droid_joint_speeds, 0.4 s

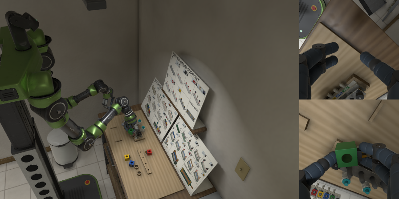R joints -32 14 92 -40 -100 -103, 517 -30 127, -2 1 -100, -57 82 2, 30, tips 0 -24 144, 12 23 146, -12 23 146. L joints 4 -10 119 -20 -74 -150, 446 279 126, -1 0 -100, 83 56 -1, 33, tips 0 25 145, 12 -24 147, -12 -24 147. Torso joints 759. Base. Camera 172 -1090 1353, 31 70 -65, 92 -38 4

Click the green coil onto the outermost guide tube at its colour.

[-0.12, 0.16, -0.18, 0.13, 0.36, -0.44, 0.88, 0.000, 0.000, 0.000, 0.000, 0.002, 0.000, 0.000, 0.002, 0.000, 0.00, 0.00, 0.00, 0.00, 0.00, 0.00, 0.74, 0.000, 0.000, 0.000, 0.000, 0.000, 0.000, 0.000, 0.000, 0.000, 0.000, 0.000, 0.000, 0.000]
